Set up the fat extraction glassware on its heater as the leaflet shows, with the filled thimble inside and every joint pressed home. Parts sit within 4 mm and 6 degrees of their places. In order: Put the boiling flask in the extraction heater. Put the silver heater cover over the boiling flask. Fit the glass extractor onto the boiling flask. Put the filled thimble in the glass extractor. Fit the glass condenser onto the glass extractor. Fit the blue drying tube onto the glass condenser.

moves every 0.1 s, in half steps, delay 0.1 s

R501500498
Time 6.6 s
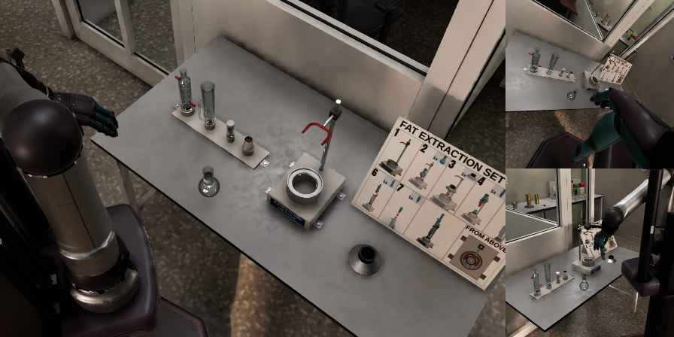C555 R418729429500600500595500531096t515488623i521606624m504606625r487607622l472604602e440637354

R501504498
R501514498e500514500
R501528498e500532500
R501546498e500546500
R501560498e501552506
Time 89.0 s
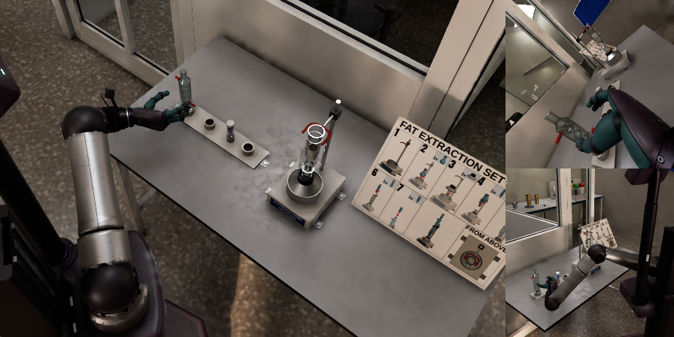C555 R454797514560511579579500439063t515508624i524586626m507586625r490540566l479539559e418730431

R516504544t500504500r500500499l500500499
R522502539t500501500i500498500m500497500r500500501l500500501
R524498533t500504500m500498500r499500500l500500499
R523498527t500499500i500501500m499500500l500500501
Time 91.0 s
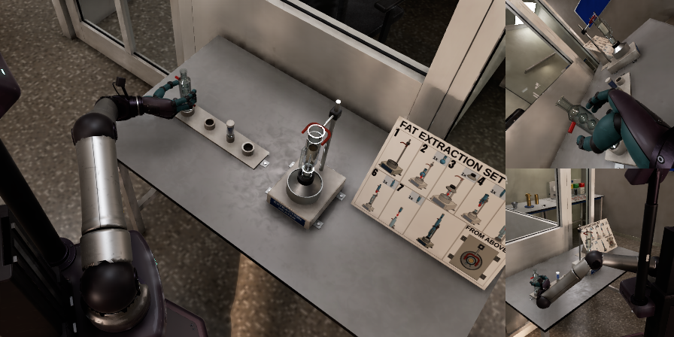C555 R459798525560511579580500440055t515511624i524582626m506582625r490540566l479539560e420740434

Rt500505500i500495500m500495500
Rt500504500m500498500
Rt501518497i499491499m500492499r500500498l500500498
Rt500505499i500496499m500497499r501500500l501500500
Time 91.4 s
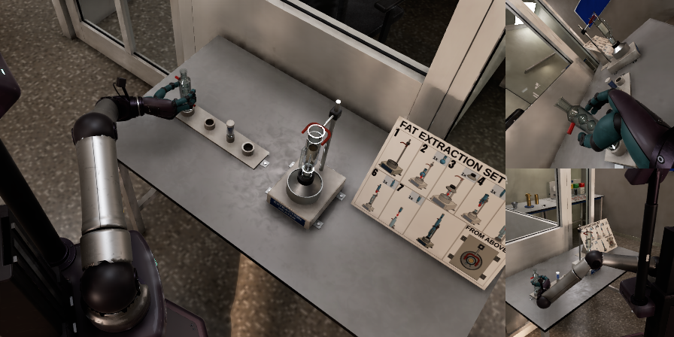C555 R460798525560511579580500440044t515518624i524577626m506578625r490540566l479539559e421739434

Rt501513497i499492498m500492498r500501498l500501498
Rt502521494i499486497m500488497r500500497l501500497
Rt503531489i498483496m500485496
Rr500500497l501501498
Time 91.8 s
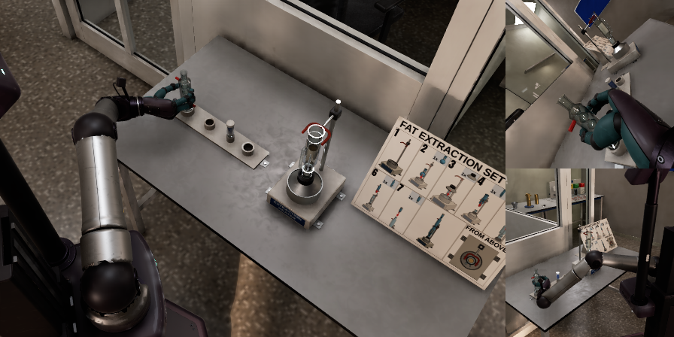C555 R460798525560511579580500440032t515525623i523572625m506572624r490540563l479539556e421739434

Rt503532488i499483496m499485495r500500497l501501498
Ri499483496l500501498
Rt503531489r500501497l500500498
Rr500501497l500500498
hold
R499496497
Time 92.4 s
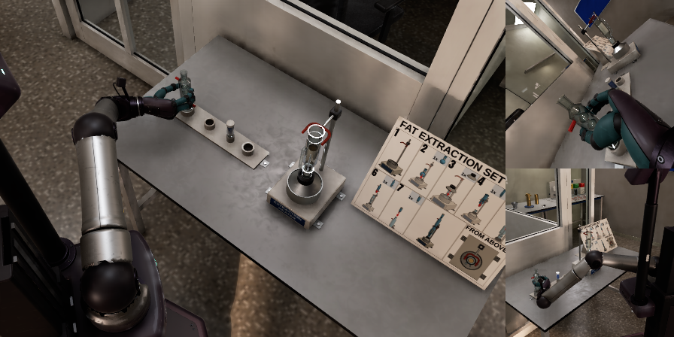C555 R460798525560511579580500440031t515525624i524572625m506572624r490541558l479540552e421739434

R499494497t503531488r500501499l500501499
R499488497
R499480497
R499472497r500501499l500501499
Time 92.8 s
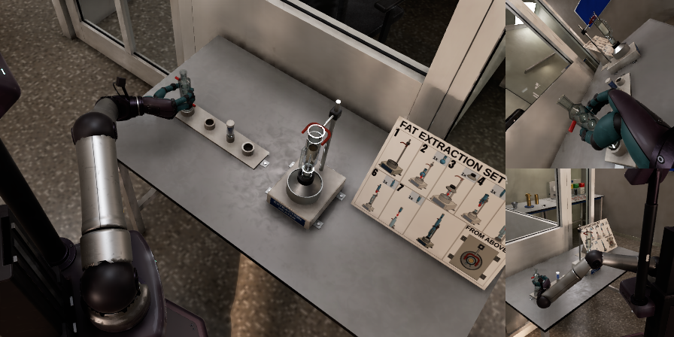C555 R460797525560511579580500440031t515526624i524571625m506572624r490542557l478541551e421738434

R499462497
R502450494
R506438487
R513422477
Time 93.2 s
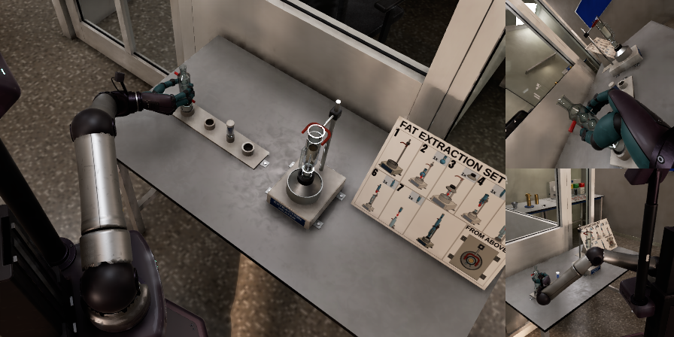C555 R460791524560511579580500440031t515526623i524571625m506572624r490542556l478542551e421735433

R517410468
R521398459
R522392452
R531396446e513404448
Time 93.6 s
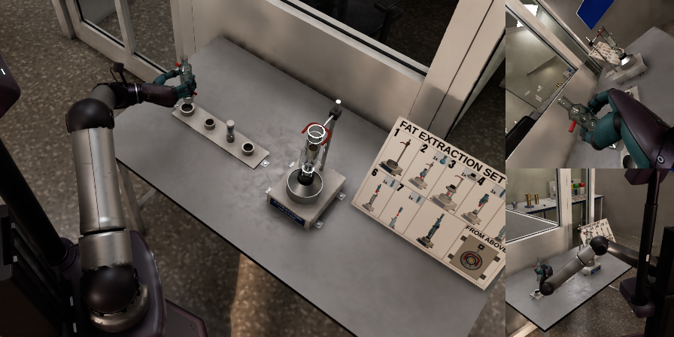C555 R463774518560511580580500440031t515526623i524571625m506572624r490542556l478542551e424716427

R542404441
R555414436
R565422433
R571426430
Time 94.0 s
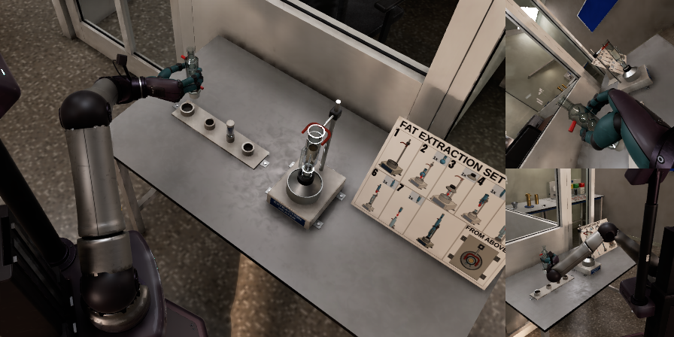C555 R471759508560511580580500440031t515526623i524571625m506572624r490542556l478542551e428701417

R571430430
R574430429
R573430431
R574430429
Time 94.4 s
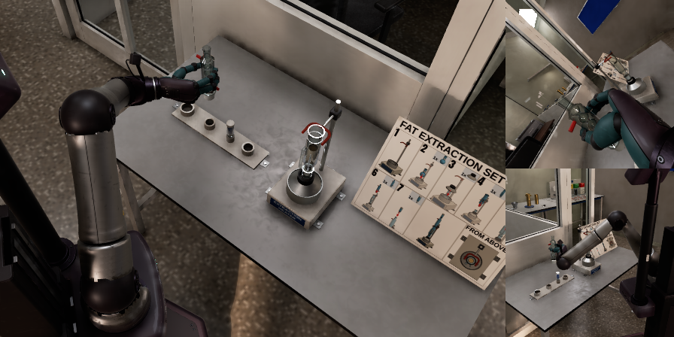C555 R483748497560511580580500440031t515526623i524571625m506572624r490542556l478542551e434689405

R573430431500502500500t505531488
R573430431
R574430429
R573430428
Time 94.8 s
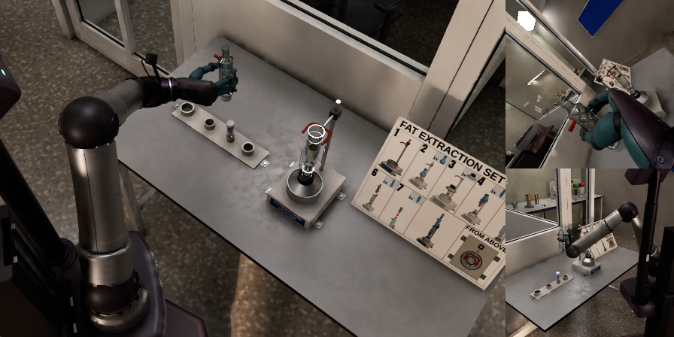C555 R496736486560511579580500440031t516526623i524572625m506572624r490542556l478542551e438680392

R571428427
R573430428
R574432429
R580438431
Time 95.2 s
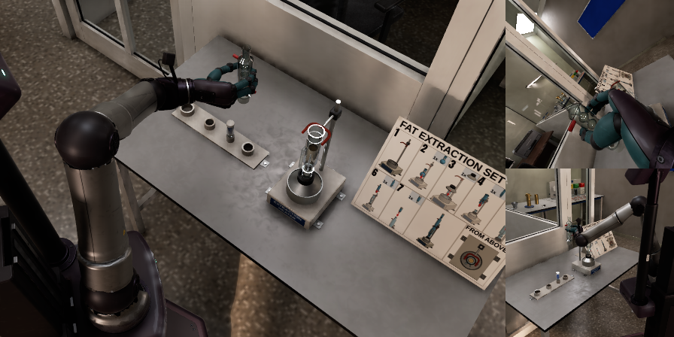C555 R508725475560511579580500440031t516526623i524572625m506572624r490542556l478542551e441674378

R586448433
R592460435
R597468435
R597476438
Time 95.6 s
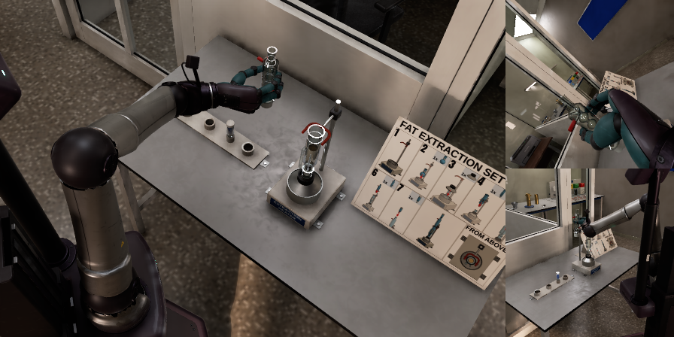C555 R521718465560511579580500439031t516526623i524572625m506572624r490542556l478542551e443672370

R596480440
R587486443
R579490444
R566496448
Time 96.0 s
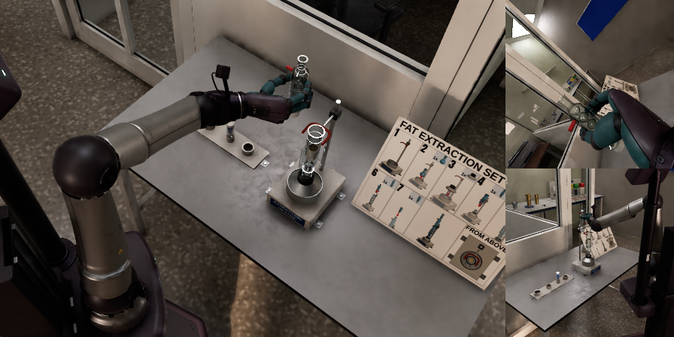C555 R539715455560511579580500439031t516526623i524572625m506572624r490542556l478542551e444671365

R560502451
R550504459
R540508466
R525508478
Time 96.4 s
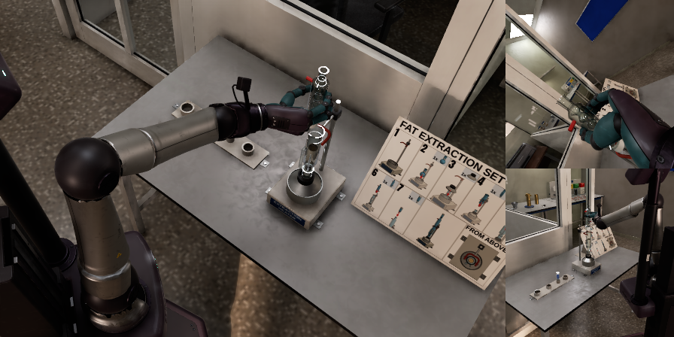C555 R548716448560511579580500439031t516526623i524572625m506572624r490542556l478542551e445671365

R512506486
hold
hold
hold
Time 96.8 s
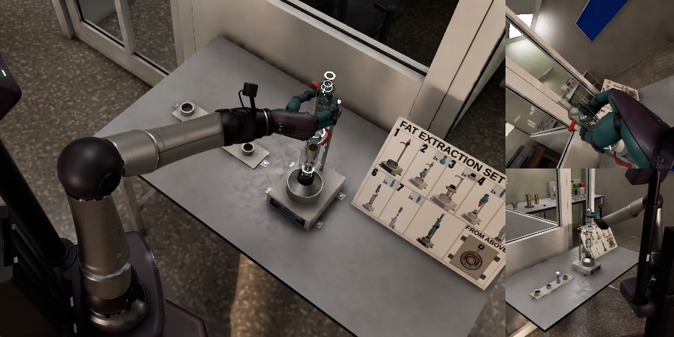C555 R550717447560511579579500439031t516526623i524572625m506572624r490542556l478542551e446671365

R499498497
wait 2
Re496500507
R498500499
R497504501498500499500
R497508501
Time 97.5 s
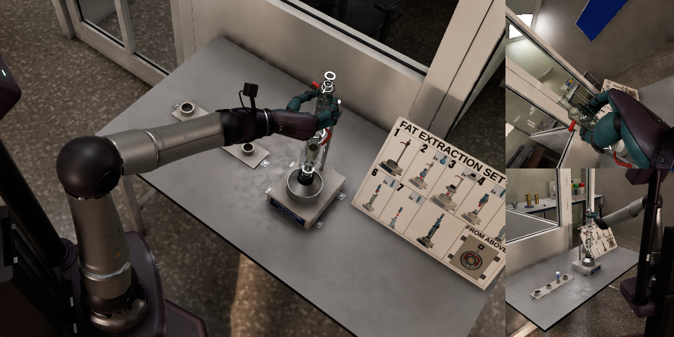C555 R550717447560511579579500439031t516526623i524572625m506572624r490542556l478542551e445671366

R497510501498500499500
R497512501498500499500
R497516501
R498518499
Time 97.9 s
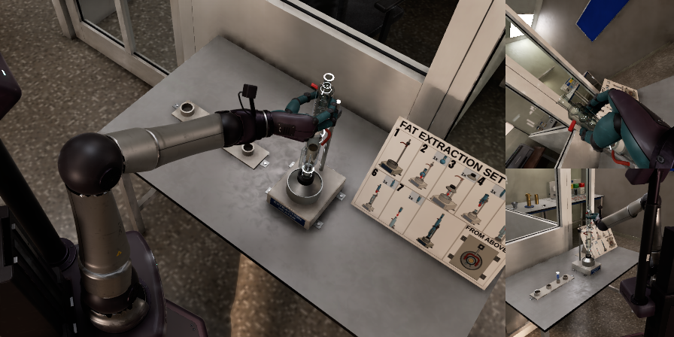C555 R549719448560512579579499439031t516526623i524572625m506572624r490542556l478542551e446671367

R499518497
R498516496
R498514496
R497510498
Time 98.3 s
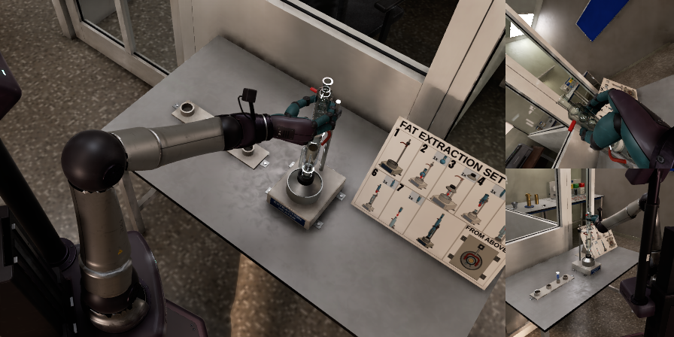C555 R549723448560512579579499439031t516526623i524572625m506572624r490542556l478542551e446672369

R498508499
hold
hold
hold
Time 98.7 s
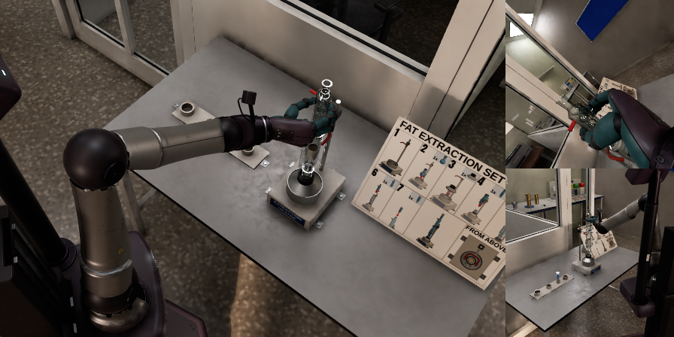C555 R549724448560512579579498439031t516526623i524572625m506572624r490542556l478542551e447672370

hold
hold
hold
R498498496
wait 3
R498498496
R498500496
R498504496
R498506496
R498508499
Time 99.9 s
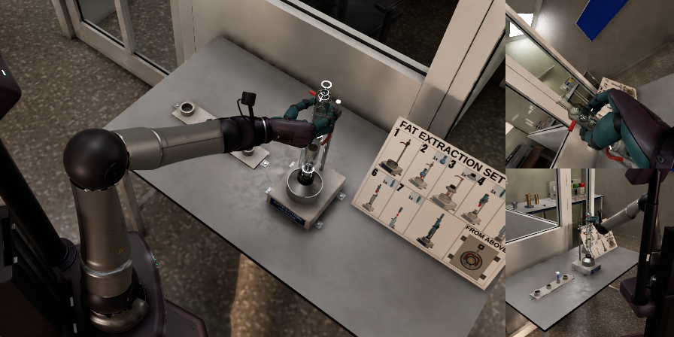C555 R549725447560512579579498439031t516526623i524572625m506572624r490542556l478542551e447672370

R498508499
R498510496
R498510496
R498512496t502531488i497482495
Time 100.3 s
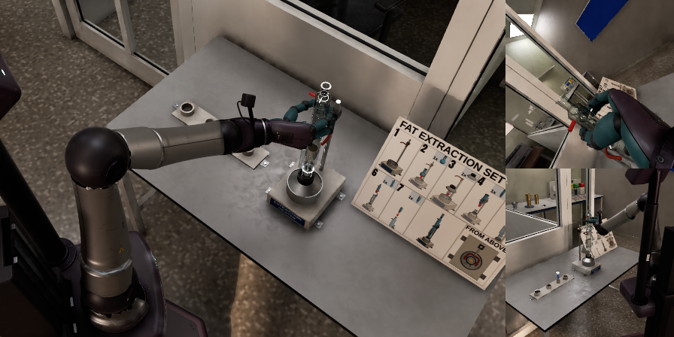C555 R549726447561511579579498439031t516526623i524572625m506572624r490542556l478542551e447672371

R499512497
R498514499
R498516499
hold
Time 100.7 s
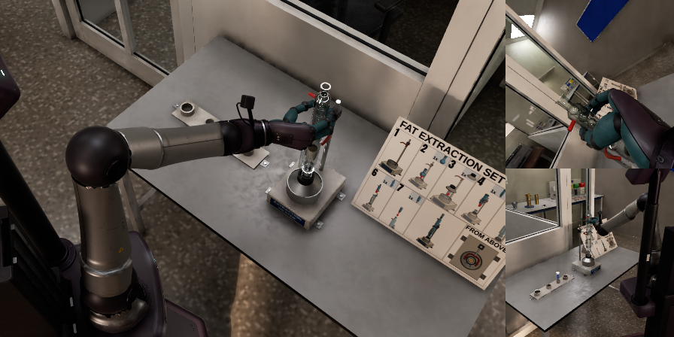C555 R549726447561510579579498439031t517526623i523572625m507572624r490542556l478542551e448672372

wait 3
R498512499
R498510499
R498506499
R498500499
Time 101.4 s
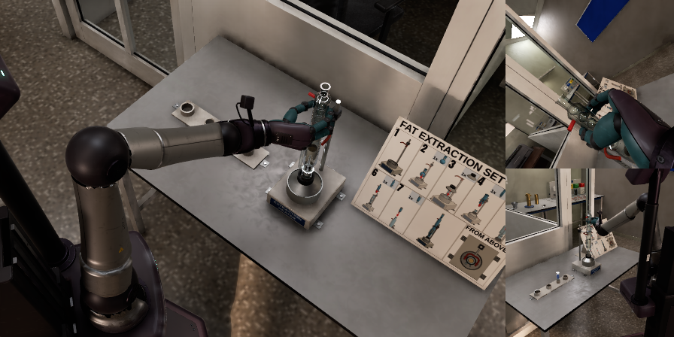C555 R549726447561511579579497439031t517526623i523572625m507572624r490542556l478542551e448672372

R499496497
R499494497
R499492497
R499492497
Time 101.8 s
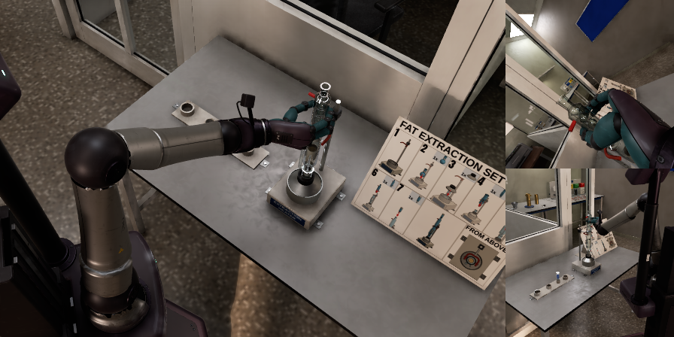C555 R549726447561512579579498439031t515526623i523572625m506572624r490542556l478542551e447672371

R499492497
hold
hold
hold
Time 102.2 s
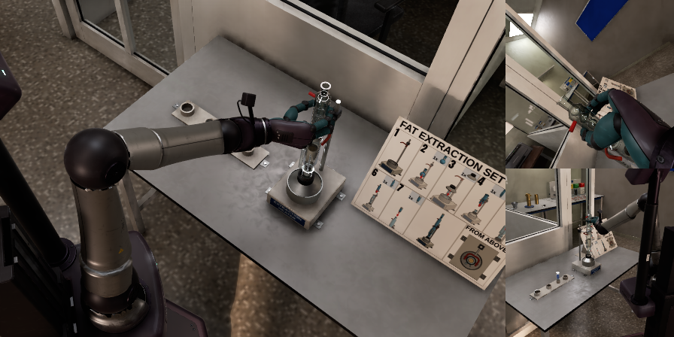C555 R549725447560512579579499439031t514526623i522572625m506572624r490542556l478542551e447672370

hold
R498498496
R498502496
R499504497
R498508499
R498510499
R498512499
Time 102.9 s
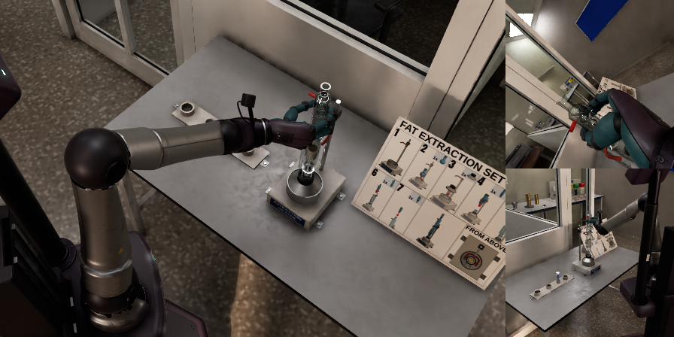C555 R549726447560512579579498439031t515526623i522572625m506572624r490542556l478542551e447672371

R498514496
R499514497
R499514497
hold
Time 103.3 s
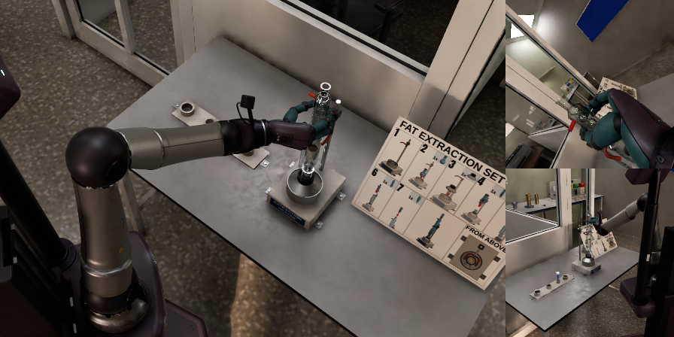C555 R549726447561511579579498439031t516526623i523572625m506572624r490542556l478542551e448672372

hold
R498508499
R498504499
R498500499
R498498499t500524492i499487497m500489497
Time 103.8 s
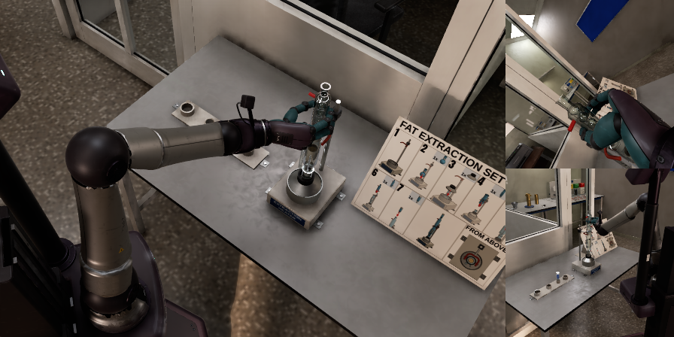C555 R549726447561511579579498439031t516526623i523572625m506572624r490542556l478542551e447672371

Rt500508498i500495499m500496499
Rt501499500i500501500m500501500
Rt501497500i500503500m500503500
R498498496t501496500i500504500m500504500
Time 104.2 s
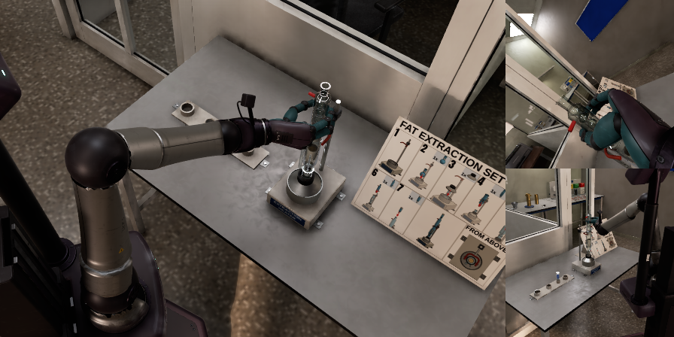C555 R549726447560512579579498439035t516523624i523574625m507574625r490542556l478542551e447672371

Ri500503500
Rt500496500r500500501l500500501
Rt499497500i500499500m500499500r500500503l500498503
Rt499492500i500505500m500505500r500499504l500499503
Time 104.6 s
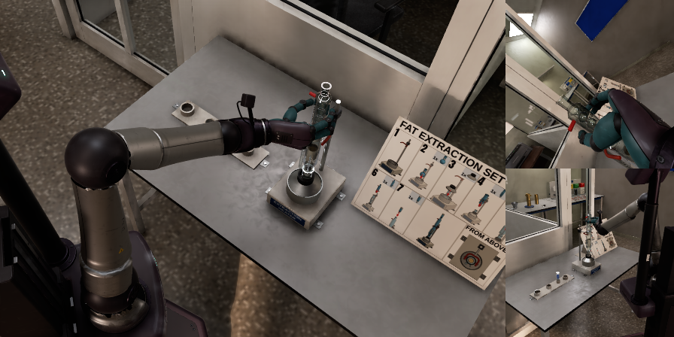C555 R549726447560512579579498439042t516519624i523576625m507577625r490542557l478542552e447672371

Rt499490501i500508501m500508501r500497504l501498505
Rr500498506
Ri500504500l500500503
Rl500500502
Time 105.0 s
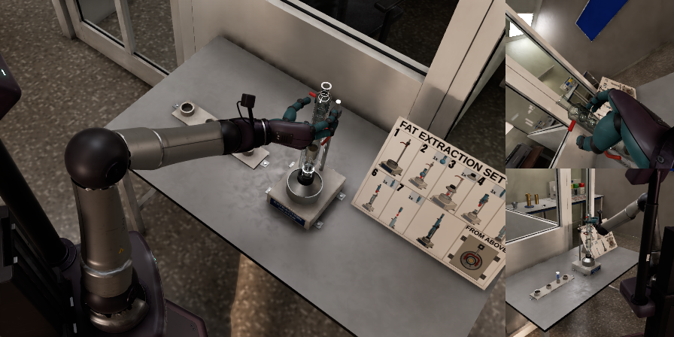C555 R549726447560512579579498439058t515510624i523584626m507584625r490540563l479540556e447672371

Rr500500502l500500502
Rr500500502
hold
Rl501499501
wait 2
R496498495
R492498490
R484498477
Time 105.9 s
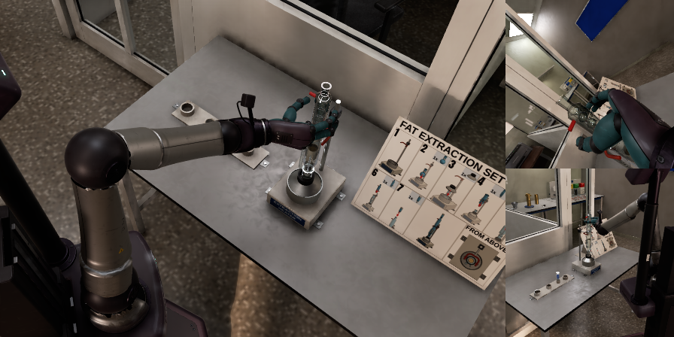C555 R549726447560512579579498439060t515509625i523584625m507584626r490540566l479539559e447672370

R475500466
R465500455
R457502449
R449508458
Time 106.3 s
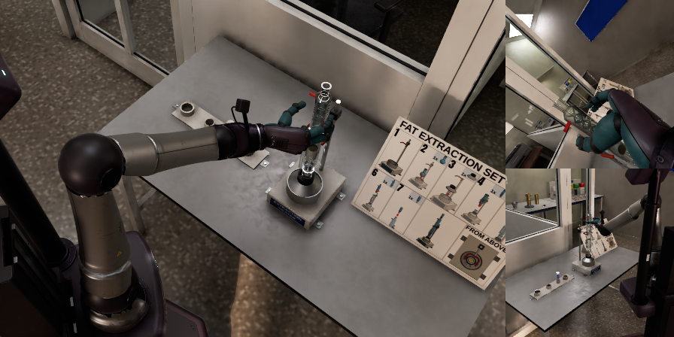C555 R545726442560512579579498439060t515509625i523584625m507584626r490540566l479539559e444671364

R439518473499498502500t500501500i500499500m500499500
R426532498
R416544518498498503500
R407554534
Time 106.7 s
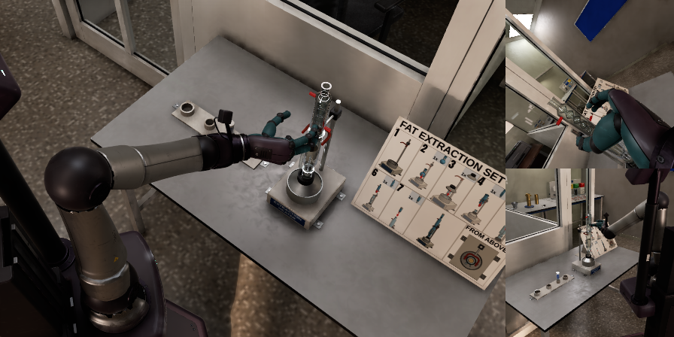C555 R534730438560512579580499440058t515510625i523583625m507584626r490540566l479539559e442670360

R404558542498498503500t500501500m500499500
R407564546498498503500
R413568547498498503500
R423576549498498503500i500499500e495520586
